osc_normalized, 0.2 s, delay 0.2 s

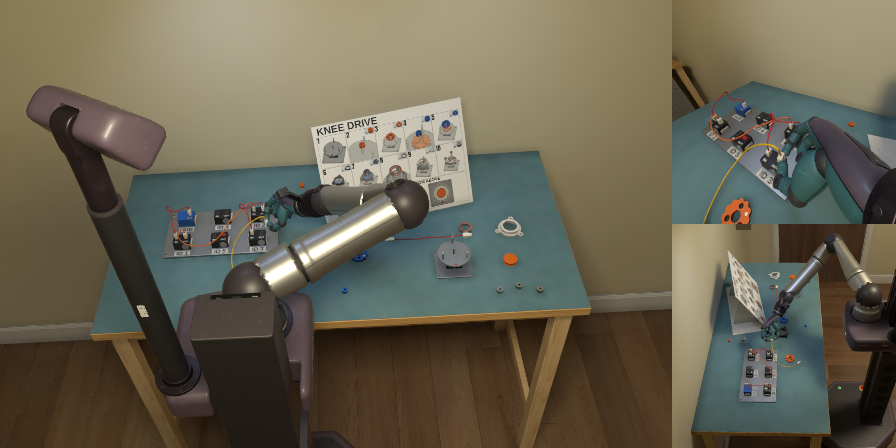R 503 32 85, -18 62 -77, 95 30 2, 2, tips 18 34 106, 19 56 108, 7 45 62, -10 43 56, -22 42 51. Base. Camera -791 -227 1429, 69 4 -72, -1 -100 -7

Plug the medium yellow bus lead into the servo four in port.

[0.000, 0.003, 0.000, 0.000, 0.000, 0.000, 1.00, 0.000, 0.000, 0.000, 0.000, 0.000, 0.000, 0.000, 0.000, 0.000, 0.000, 0.000, 0.000, 0.000, 0.000, 0.000, 0.000, 0.000, 0.000]
